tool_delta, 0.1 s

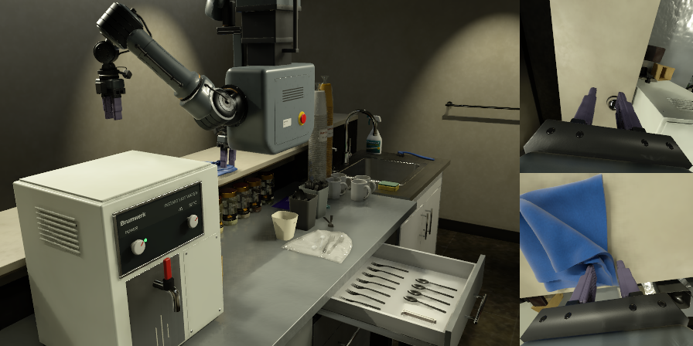R -144 499 1901, -8 99 -11, 62 14 77, 38. L -499 235 1571, 0 100 0, 80 0 -60, 36. Base. Camera 1667, 0 27 96, 100 2 0

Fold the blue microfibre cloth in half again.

R500498500500500500501 L500500500 B500500500
